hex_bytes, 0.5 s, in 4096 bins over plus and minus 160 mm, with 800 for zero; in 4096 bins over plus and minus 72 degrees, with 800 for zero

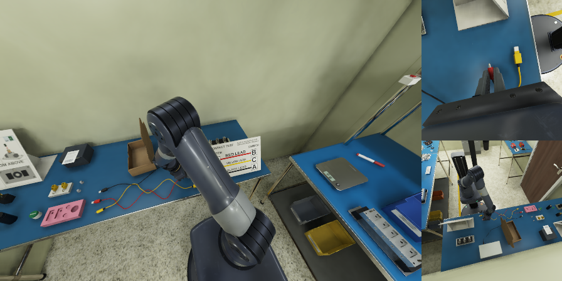R -123 707 391, 39 91 13, 34 -1 -94, 11. Base. Camera 737, 0 73 68, 100 0 0

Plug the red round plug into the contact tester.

8CD6266CA8A179D62DFF2800800800
